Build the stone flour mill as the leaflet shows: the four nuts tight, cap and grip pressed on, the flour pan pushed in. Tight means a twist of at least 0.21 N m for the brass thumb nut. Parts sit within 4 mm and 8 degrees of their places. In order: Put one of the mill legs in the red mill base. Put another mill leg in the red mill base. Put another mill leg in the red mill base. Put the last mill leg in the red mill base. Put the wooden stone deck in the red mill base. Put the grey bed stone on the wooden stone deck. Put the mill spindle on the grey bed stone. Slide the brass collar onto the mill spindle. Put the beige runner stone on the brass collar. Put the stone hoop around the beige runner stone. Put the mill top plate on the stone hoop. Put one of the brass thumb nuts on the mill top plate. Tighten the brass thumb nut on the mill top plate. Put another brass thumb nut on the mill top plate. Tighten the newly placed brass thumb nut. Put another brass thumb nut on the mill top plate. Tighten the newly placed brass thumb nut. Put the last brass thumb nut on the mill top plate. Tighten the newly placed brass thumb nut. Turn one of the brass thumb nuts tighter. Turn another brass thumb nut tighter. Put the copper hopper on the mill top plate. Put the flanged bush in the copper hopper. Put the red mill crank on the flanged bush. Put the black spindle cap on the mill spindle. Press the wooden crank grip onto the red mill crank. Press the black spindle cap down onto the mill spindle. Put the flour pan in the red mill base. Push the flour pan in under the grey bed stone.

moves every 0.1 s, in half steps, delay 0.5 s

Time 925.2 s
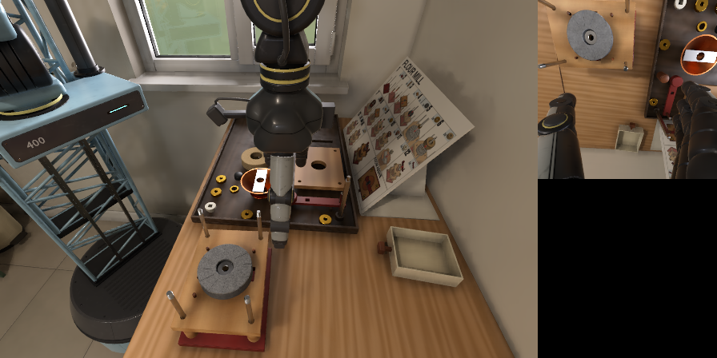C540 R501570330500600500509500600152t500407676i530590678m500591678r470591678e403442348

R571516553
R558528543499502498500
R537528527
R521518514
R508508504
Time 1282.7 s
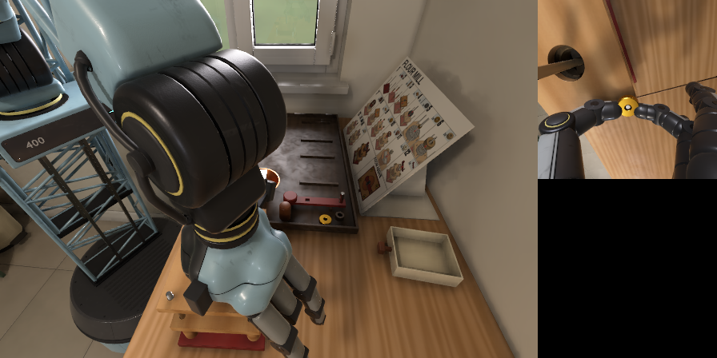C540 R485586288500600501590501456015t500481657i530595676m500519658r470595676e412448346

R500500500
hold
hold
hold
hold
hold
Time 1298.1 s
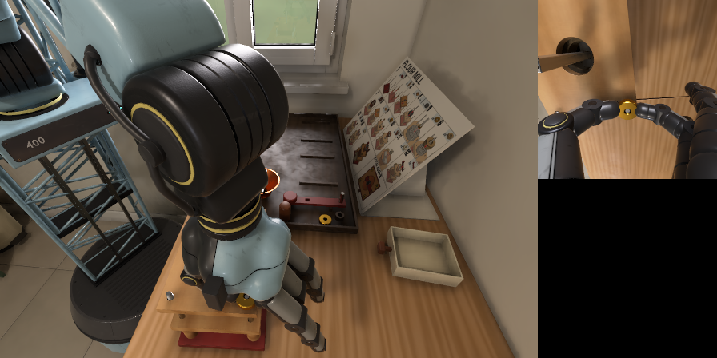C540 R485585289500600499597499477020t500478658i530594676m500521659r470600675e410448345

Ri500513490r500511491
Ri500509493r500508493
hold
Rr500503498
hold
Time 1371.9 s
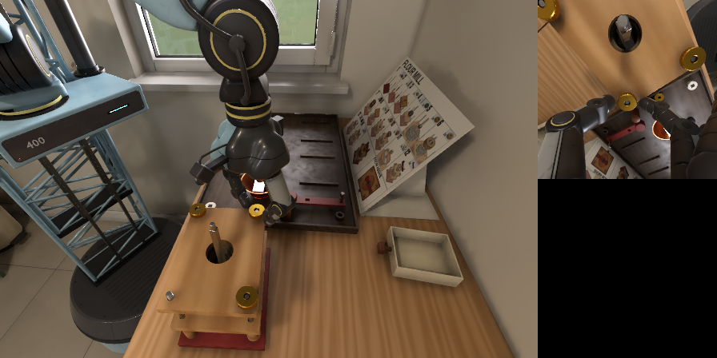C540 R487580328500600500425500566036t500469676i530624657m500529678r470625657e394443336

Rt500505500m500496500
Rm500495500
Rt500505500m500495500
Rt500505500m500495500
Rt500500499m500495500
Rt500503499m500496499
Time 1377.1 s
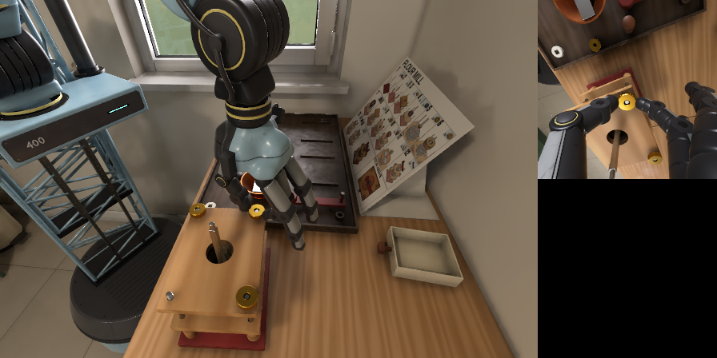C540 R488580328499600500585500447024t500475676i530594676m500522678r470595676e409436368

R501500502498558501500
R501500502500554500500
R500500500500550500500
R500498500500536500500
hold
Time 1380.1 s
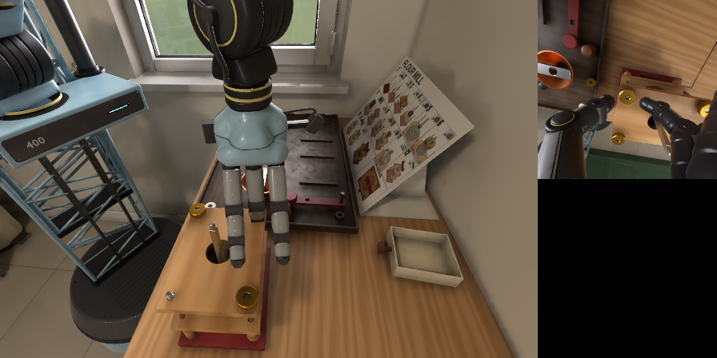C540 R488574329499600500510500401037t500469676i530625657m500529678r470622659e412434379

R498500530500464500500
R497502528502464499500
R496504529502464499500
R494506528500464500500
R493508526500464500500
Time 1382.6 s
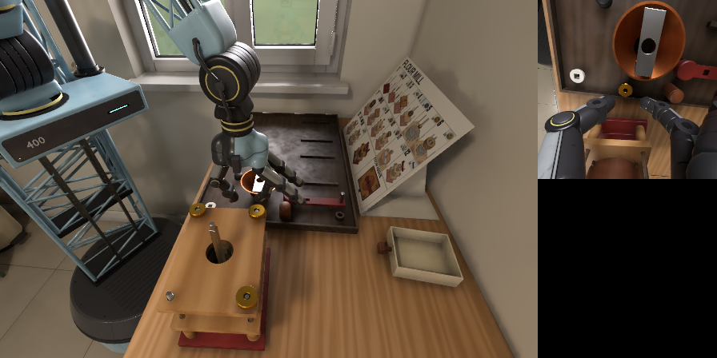C540 R479602357500600501600500496037t500469676i530624657m500529678r470624657e414438372

hold
R500500500499502498500
R497502500
R496506498499504496500
R496508498499506496500
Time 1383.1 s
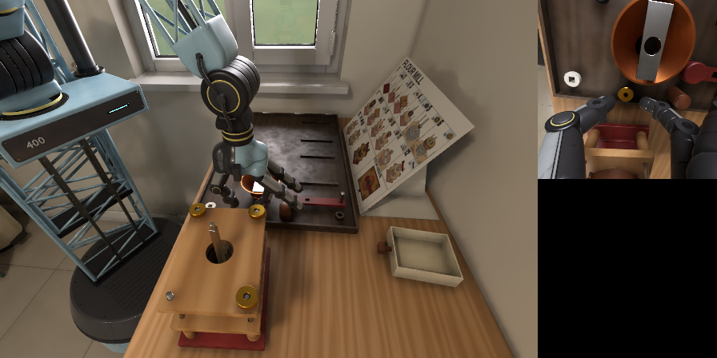C540 R479606357500600501600500496037t500469676i530624657m500529678r470624657e417440371

R496510498499506496500
R498512501499506496500
R498514501
R500512500
R500510500
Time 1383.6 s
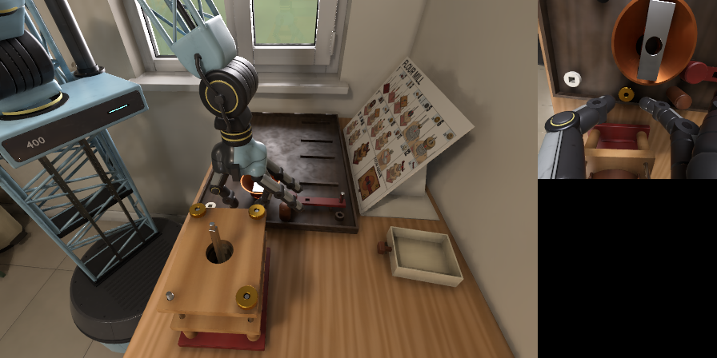C540 R479606357501600500600499495037t500469676i530624657m500529678r470624657e417440371

R499506498
R499504498
hold
hold
hold
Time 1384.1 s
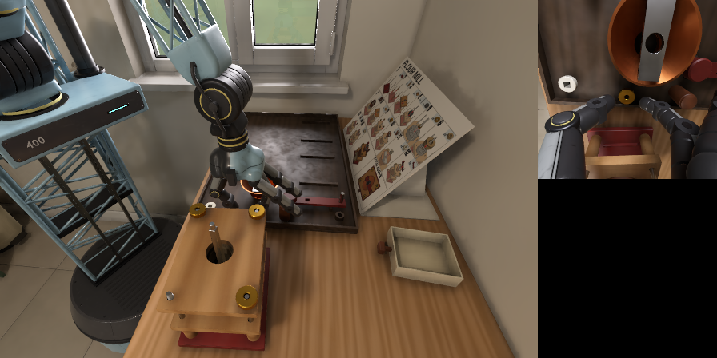C540 R478609357504600499600496491037t500469676i530624657m500529678r470624657e418441371

R500500500
R501502502
R500506500
R499508498
R499508498
R500508500
R503508500
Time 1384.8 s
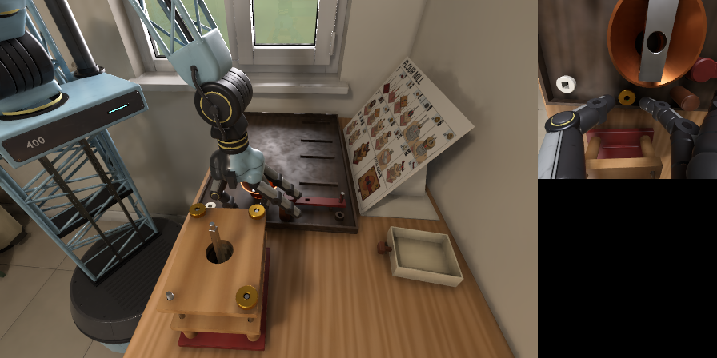C540 R478610357504600499600496491037t500469676i530624657m500529678r470624657e419441371

R502510499
R500510500
R500510500
R500506500
R500504500
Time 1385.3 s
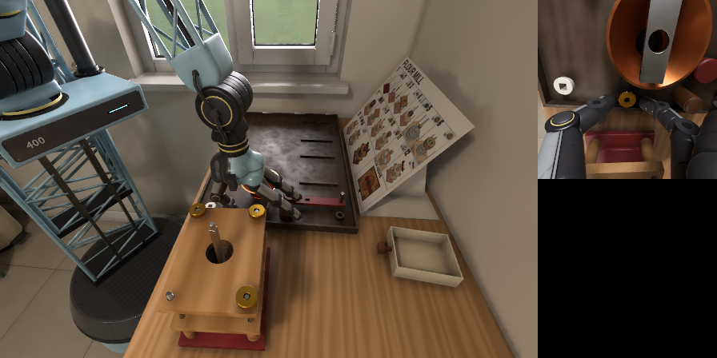C540 R478612357504600499600496491037t500469676i530624657m500529678r470624657e420443371

hold
hold
hold
hold
hold
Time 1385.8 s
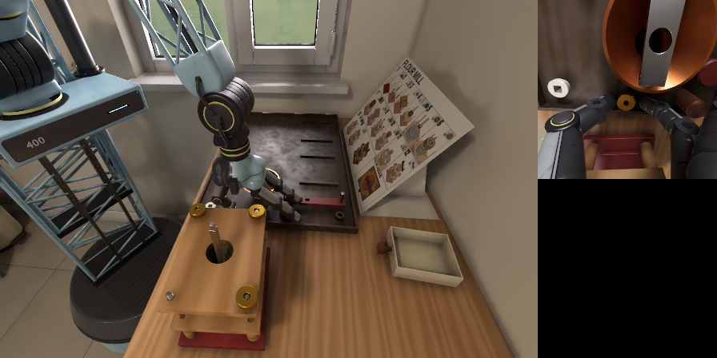C540 R479615356504600499600496491037t500469676i530624657m500529678r470624657e422444370

Rt500499500
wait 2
R500498500t500504500m500496500
R500498503t500505500m500494500
hold
Rt500505500m500494500
Rt500505500m500494500
Rt500501500m500499500
Rt500503499m500494498r500498501
Rt500507497i500496504m500488495r500493506
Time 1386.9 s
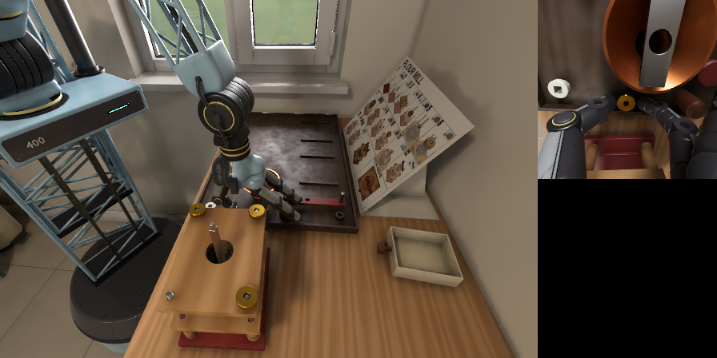C540 R478615357504600499600496491030t500472676i530624657m500525678r470624657e421444370

Rt500510497i500491507m500484494r500493506
Rt500509497i500491508r500492506
Rt500510497i500491507r500492506
Ri500493505r500492506
R500500500r500492505
R503500500i500495503r500492505
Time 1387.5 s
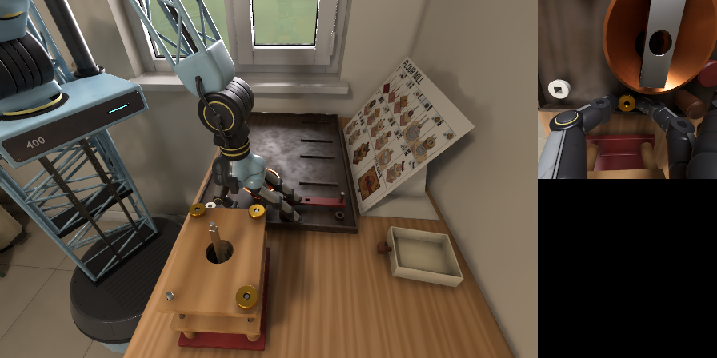C540 R479615357504600499600496491024t500474676i530623659m500522678r470621660e421444371

R506500501i500495503r500492505
R508500501i500495503r500492505
R510498500i500494504r500492504
R512494498
R512486498
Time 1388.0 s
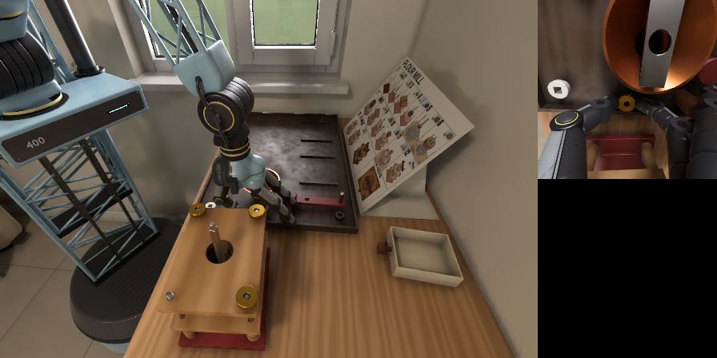C540 R479615357504600499600496491023t500475676i530611668m500521678r470609669e421444370

R514478499i500499500r500496502
R513470500i500501499
R511464501
R510460500i500498501
R509458498
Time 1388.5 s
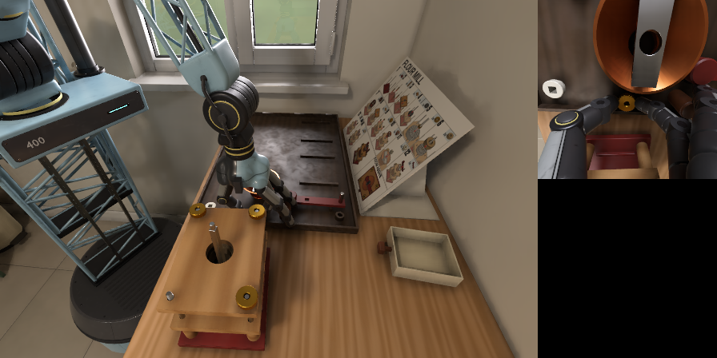C540 R481614357504600499600496491023t500475676i530603673m500521678r470598675e422445371

R507460497
R505466496
R502476496
Ri500498501
hold
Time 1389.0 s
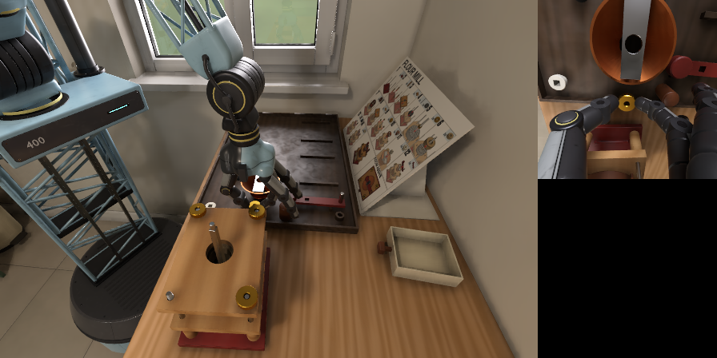C540 R484605357504600499600496491023t500475676i530602673m500521678r470595677e419441372

R500498500
R500498500
hold
hold
R500492500
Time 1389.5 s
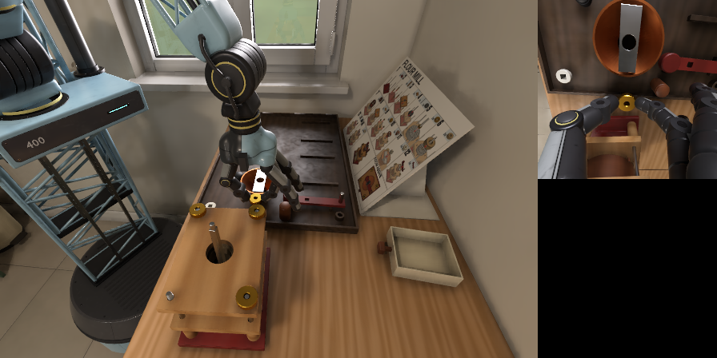C540 R485599356504600499600496491023t500475676i530600675m500521678r470595677e414438373

R502480499500502500500
R500460497500504500500
R502442496500506500500
R501428494500506500500
R498422491500508500500
R494418487501508502500
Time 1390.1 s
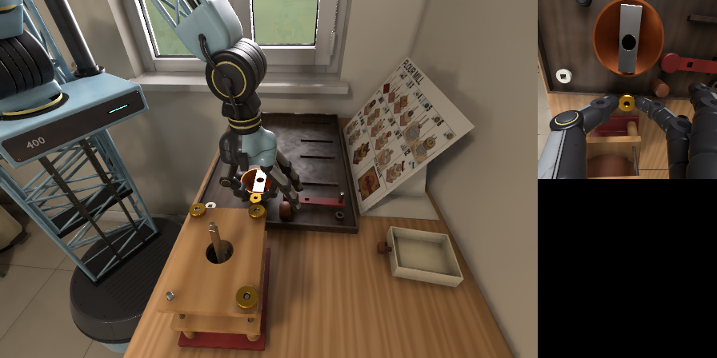C540 R485599356504600499600496491023t500475676i530599675m500521678r470595677e414438373

R492416481501510502500
R490418475501512502500
R486422467500514503500
R482432453500514503500
R478444441500516500500
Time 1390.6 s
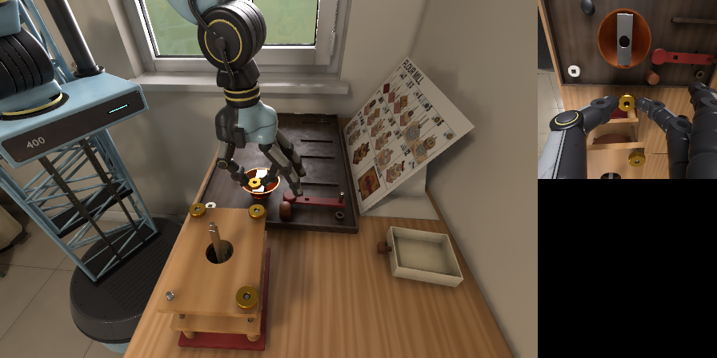C540 R485584355505600499599495486023t500475676i530599675m500521678r470595677e405431377

R470462432501518502500
R465476428501518502500
R464484424500518503500
R461488421498518501500
R458494420500518500500
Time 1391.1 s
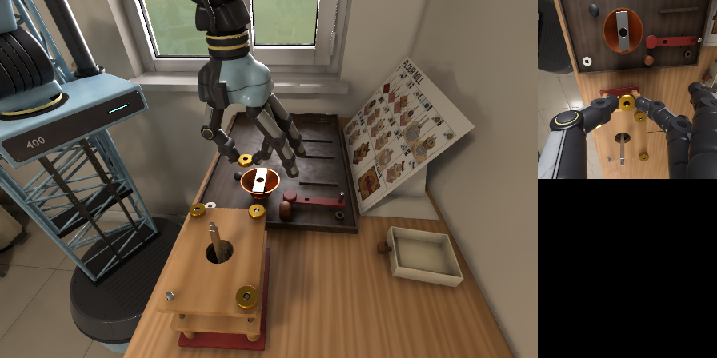C540 R482564347503600499597496476023t500475676i530599675m500521678r470595677e394424380

R457498422500518500500
R460498419498516501500
R464496418498516501500
R466496417500518500500
R466496420501518502500
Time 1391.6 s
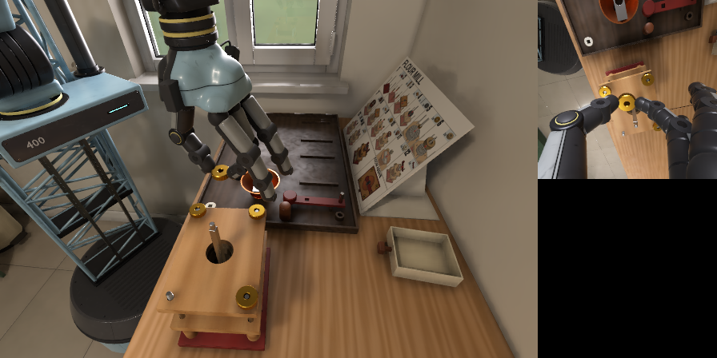C540 R473557329503600499592497461023t500475676i530599675m500521678r470595677e388423376

R465506423500518503500
R470522429498516501500
R479550442498514501500
R486570457500510500500
R495576475500506500500
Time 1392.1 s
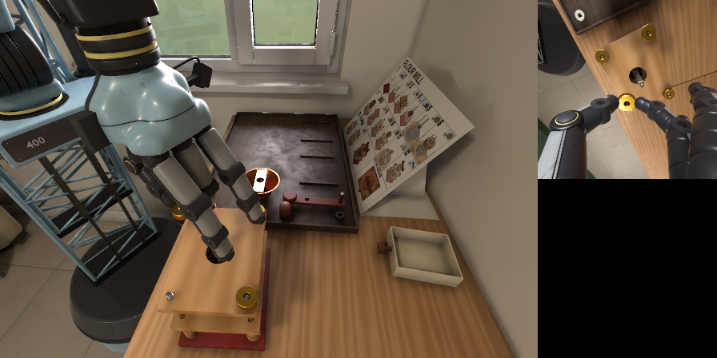C540 R464556308502600498585497447023t500475676i530599675m500521678r470595677e387424370

R503566487499504498500
R505546496
R504528499
R503510500
hold
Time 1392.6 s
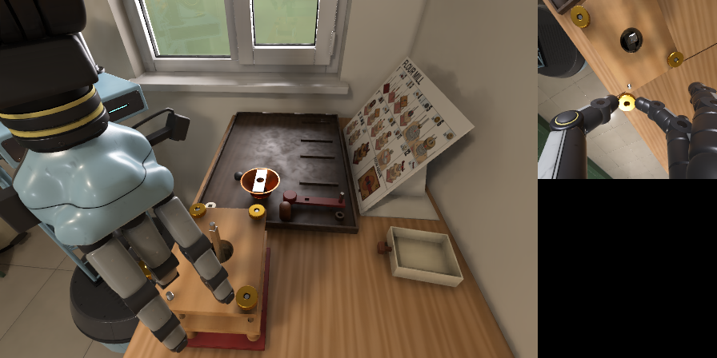C540 R457565291501600499577499436023t500475676i530599675m500521678r470595677e391429360

hold
hold
R501500502
R503500503
R504500505
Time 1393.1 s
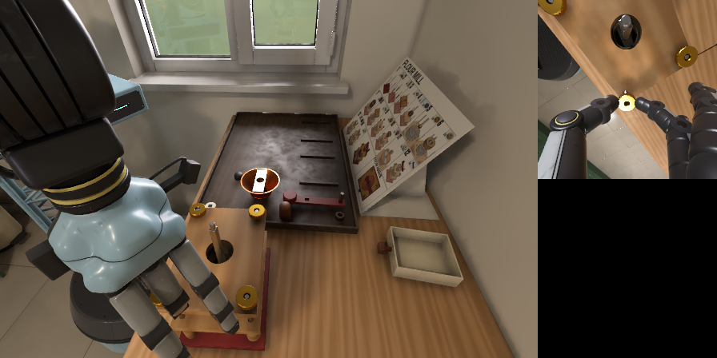C540 R458576290501600499576498435023t500475676i530599675m500521678r470595677e396433356

R504498505
R502498506
R501498504
hold
R500498500
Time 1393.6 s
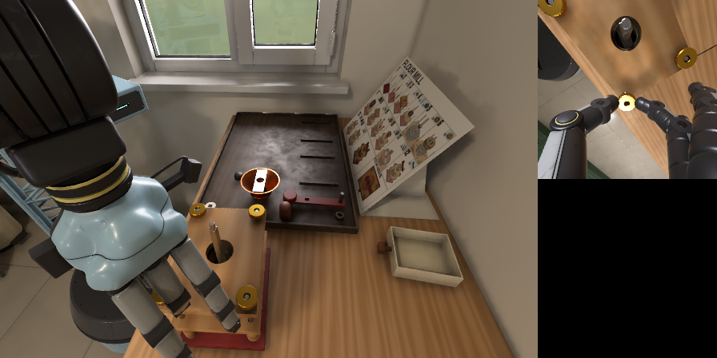C540 R458576290501600498576498435023t500475676i530599675m500521678r470595677e396433356

hold
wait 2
R501500502
hold
R500502503
R498504501
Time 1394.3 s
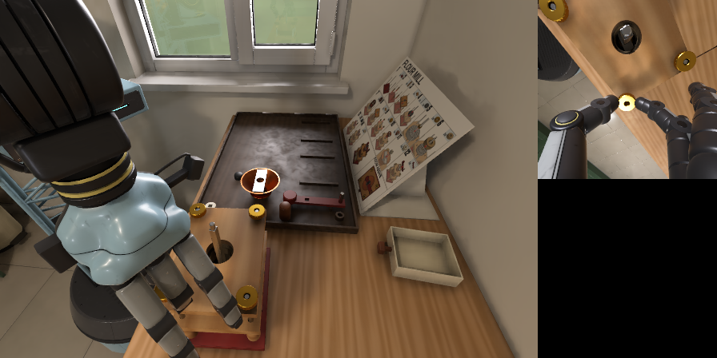C540 R458576291501600498576498435023t500475676i530599675m500521678r470595677e396433356

R498506501
R500506500
R500500500i500499500m500491497
Rt500500501i500501499m500498500r500504498
Ri500505497r500509495
Rt500500501i500508495m500498500r500511494
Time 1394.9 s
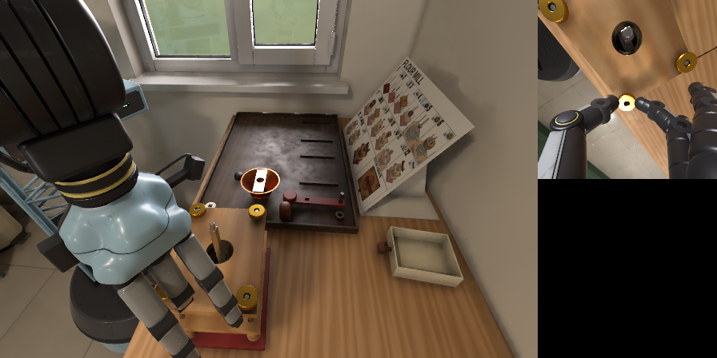C540 R459577291501600498576498435022t500475676i530599675m500521678r470595677e396433356

Ri500508495m500497500r500510494
Ri500507496r500507496
R500500500t500501500m500496499r500505497
Rt500501500m500494498r500502499
Ri500498501m500493498r500499501
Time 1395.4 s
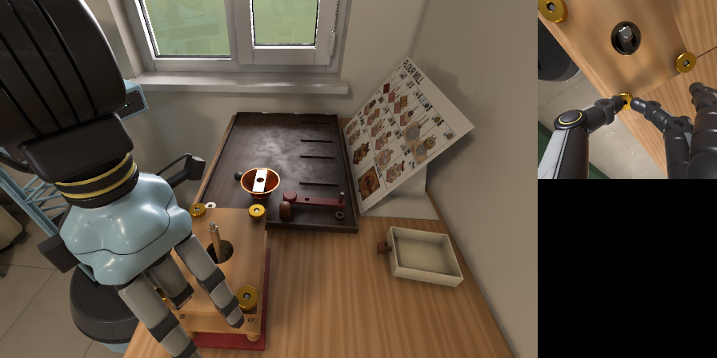C540 R459576291501600498576498435009t500482674i530601674m500514676r470600674e396433356

Rt500502499i500496502m500492497r500496502
Rt500503499i500495503m500491496r500495503
Rt500502500i500498501m500492497r500497502
Rt500495501i500507496m500501499r500507496
Rt500487502i500515490m500511501r500515490
Rt500484502i500518487m500515501r500516489
Rt500484502i500513490m500514502r500514489
Rt500492501i500507494
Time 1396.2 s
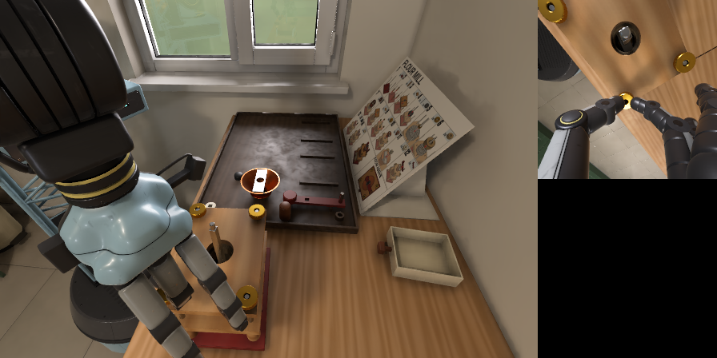C540 R459576291501600498576498435007t500484674i530605671m500514677r470605671e396433356

Rm500503500
Rr500503497
Ri500502498
Rr500504496
hold
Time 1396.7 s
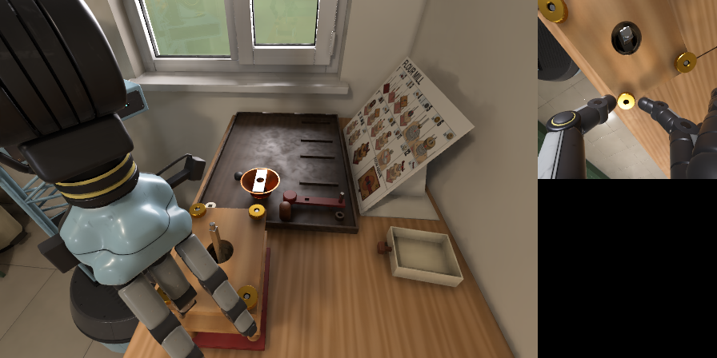C540 R459576291501600498576498435035t500469676i530623658m500528678r470623659e396433356

R498502501
R497504500501500502500r500504496
R497504500503500503500
R499506498
R497508500501498502500
R497508500
R499506498
R500506500
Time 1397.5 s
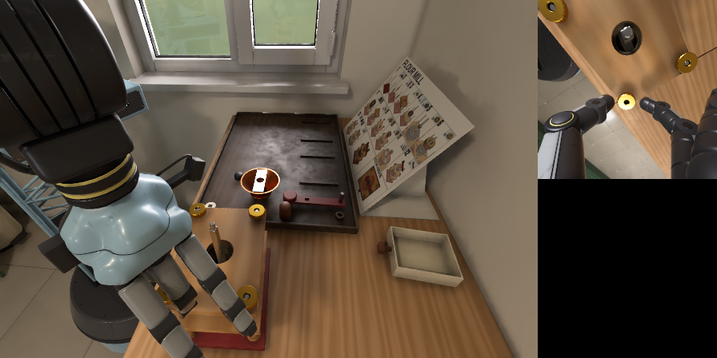C540 R459577291501600499576498435039t500468676i530622659m500530678r470622659e396433356

hold
R498502501
hold
hold
R500500500
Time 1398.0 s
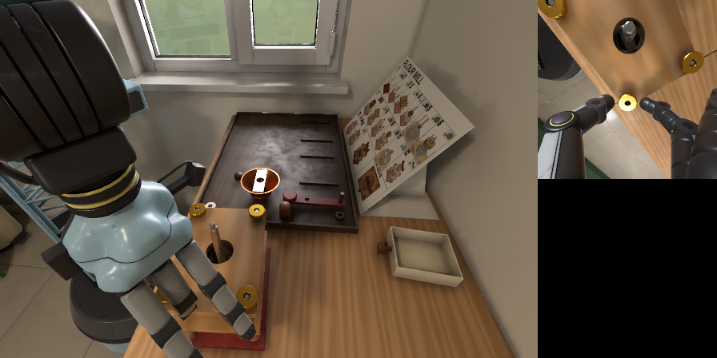C540 R458579291500600500576500435039t500468676i530623659m500530678r470622659e397434355

hold
Rt500504500i500502498m500497500r500503497
R502500499t500505500m500495500
R500502497t500505500
Rt500505500m500495500r500503497
Rt500505500m500495500
Rt500505500m500495500
Rt500502499m500498499
Rt500504498i500501499m500493497r500502498
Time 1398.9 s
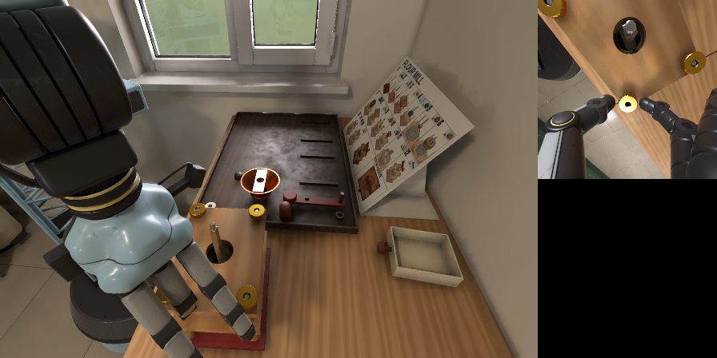C540 R458579291500600500576500435034t500470676i530622659m500528678r470622660e398435355

Rt500507497i500497502m500489496r500498502
Ri500493506m500488496r500494505
Rt500508497i500492506r500493506
R500498500500508500500t500507498i500494504r500492506
R500498500500526500500i500495503r500494504
R500498500500544500500i500494504r500495503
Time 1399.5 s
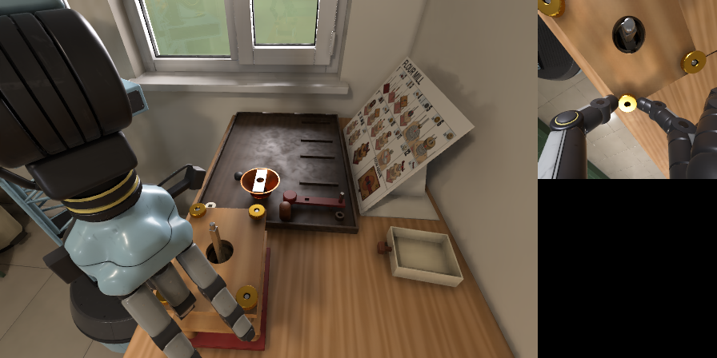C540 R458580291500600500576500435025t500475676i530621660m500523678r470620661e398435354

R500498500500554500500i500492505r500496503
R500498500500556500500r500494503
R500498500500558500500
R501500502500558500500i500497501r500499500
R500500500500558500500
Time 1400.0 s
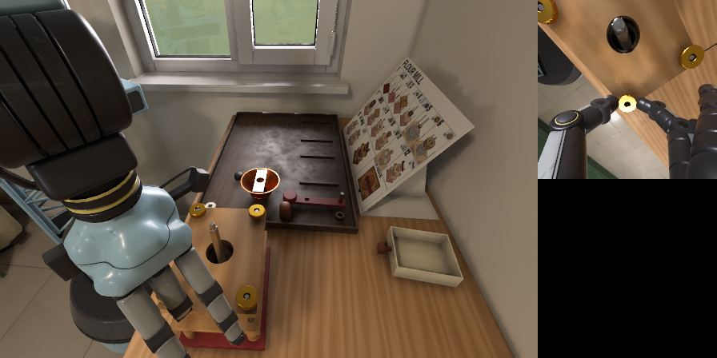C540 R458580291500600500568500427024t500475676i530610669m500523678r470610669e398435355

R498498501500558500500i500498501r500508495
R498498501500558500500i500496502
R500500500500558500500
R500500500500556500500
R500500500500558500500
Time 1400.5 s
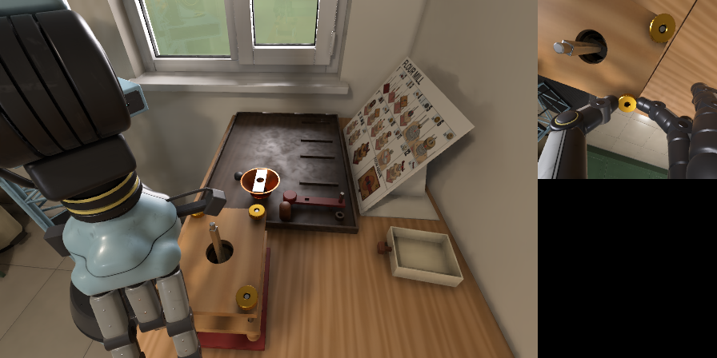C540 R458580291500600500523500403024t500475676i530601674m500523678r470600675e402435359

R500500500500558500500i500498501
R500500500500558500500
R500498500500556500500
R501500502500556500500
R500500500500558500500
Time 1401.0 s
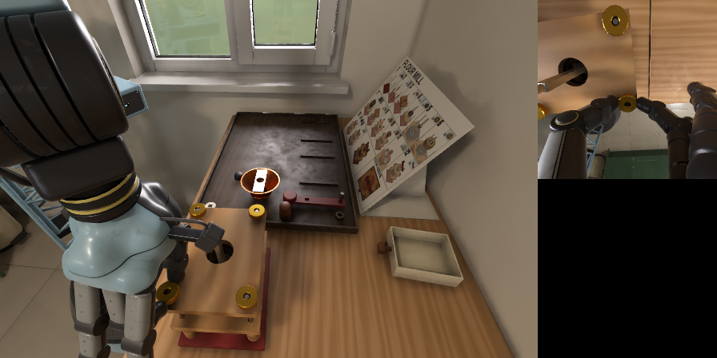C540 R458580291500600500472500404024t500475676i530597675m500523678r470603673e407436363

R500500500500558500500
R498500501500558500500
R498500501500558500500
R501500502498558501500
R500500500498556501500
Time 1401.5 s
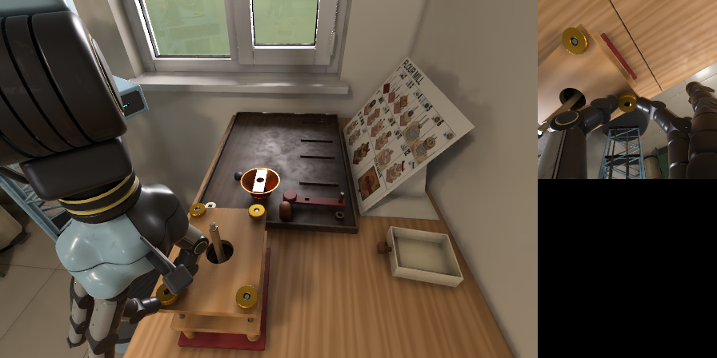C540 R458580291500600501428501431024t500475676i530596676m500523678r470604673e411437367

R500500500500556500500
R500500500500558500500
R500500500500558500500
R501500502500558500500
R500500500500558500500
